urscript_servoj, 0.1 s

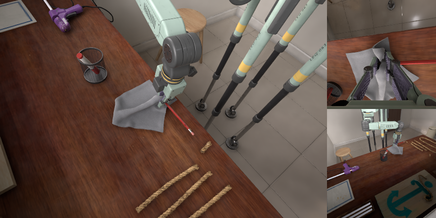R joints -14 98 -92 110 -83 95 -94, 420 407 782, 10 -14 -98, -60 78 -18, 18. Torso joints 583. Camera 409 791 1312, 0 -54 -84, -98 -16 10
servoj([-0.2472, 1.7167, -1.6134, 1.9126, -1.4563, 1.6570, -1.6466])
rq_move(217)
set_torso([0.583])

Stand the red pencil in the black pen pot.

servoj([-0.2831, 1.7367, -1.6458, 1.8843, -1.4520, 1.7090, -1.6271])
rq_move(235)
